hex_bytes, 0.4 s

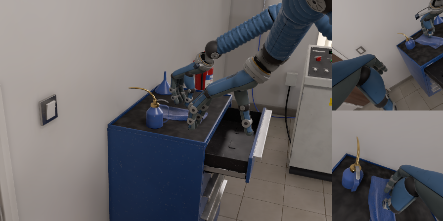R 102 613 1667, 0 100 2, -73 -1 69, 26, tips 26 49 198, 37 101 200, 7 101 200, -22 102 194. L 210 501 1137, 0 100 0, 94 0 -33, 154, tips 26 17 196, 37 -167 198, 7 -168 200, -22 -169 194. Camera 840, 1 37 93, 100 -4 0

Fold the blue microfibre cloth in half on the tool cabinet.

82691980380D811492D4A800800800800800800800800800800800800802800800800800801000800800800800800800800800800800800800
